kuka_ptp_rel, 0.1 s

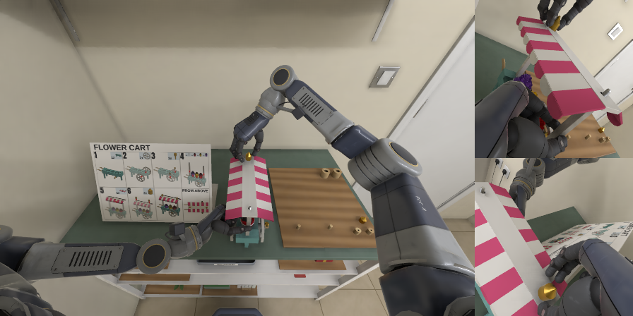R joints 15 92 -67 50 114 -100 -72, 530 -34 253, 0 0 -100, -44 90 0, 34, tips 15 22 124, 24 71 125, 6 72 125, -10 41 66, -21 39 60. L joints 60 74 -131 127 124 25 14, 347 -26 155, -7 -96 -26, -100 8 0, 0, tips 16 -34 124, 16 -55 126, 7 -45 63, -10 -43 56, -22 -42 51. Torso joints 536. Base. Head 0 41. Camera 118 0 605, 75 0 -66, 0 -100 0

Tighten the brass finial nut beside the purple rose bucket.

R: GRIP(29.8)
R: SET_thumb({thumb_x -0.1, thumb_y 4.0, thumb_z 0.0})
R: SET_index({index_x -1.0, index_y -3.4, index_z 0.0})
R: SET_middle({middle_x 0.0, middle_y -3.4, middle_z 0.0})
L: GRIP(0.0)
